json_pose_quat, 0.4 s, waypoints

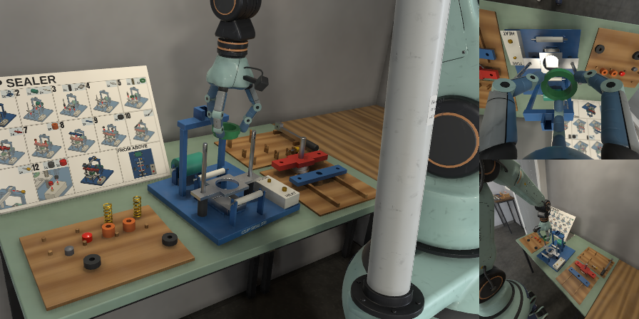R 386 124 230, 0 1 -100, 43 90 1, 54, tips 0 -35 146, 30 17 146, -31 18 146. Base. Camera -325 650 571, 71 -57 -43, -60 -80 7
{"arm": {"position": [0.386, 0.124, 0.230], "rotation": [0.000, -0.218, -0.976, -0.004], "gripper": 0.054, "thumb": [0.000, -0.035, 0.146], "index": [0.030, 0.017, 0.146], "middle": [-0.031, 0.018, 0.146]}, "base": [0.000, 0.000, 0.000]}

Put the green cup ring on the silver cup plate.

{"arm": {"position": [0.401, 0.100, 0.167], "rotation": [0.001, -0.257, -0.967, 0.000], "gripper": 0.040, "thumb": [0.000, -0.024, 0.144], "index": [0.015, 0.009, 0.142], "middle": [-0.017, 0.009, 0.142]}}
